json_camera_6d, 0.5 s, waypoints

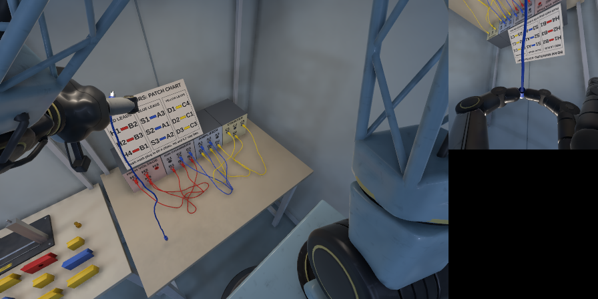R -253 -102 449, -3 -30 95, -100 3 -2, 6, tips 0 -18 158, 30 123 158, 0 12 161, -30 126 155. Camera 952, 0 -67 -75
{"arm": {"position": [-0.253, -0.102, 0.449], "rotation": [0.024, 0.953, 0.302, -0.999, 0.031, -0.018], "gripper": 0.006, "thumb": [0.000, -0.018, 0.158], "index": [0.030, 0.123, 0.158], "middle": [0.000, 0.012, 0.161], "ring": [-0.030, 0.126, 0.155]}}

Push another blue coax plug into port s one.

{"arm": {"position": [-0.236, -0.083, 0.621], "rotation": [0.131, 0.975, 0.179, -0.983, 0.151, -0.105], "gripper": 0.000, "thumb": [0.000, -0.002, 0.148], "index": [0.030, 0.123, 0.159], "middle": [0.000, -0.014, 0.143], "ring": [-0.030, 0.126, 0.155]}}
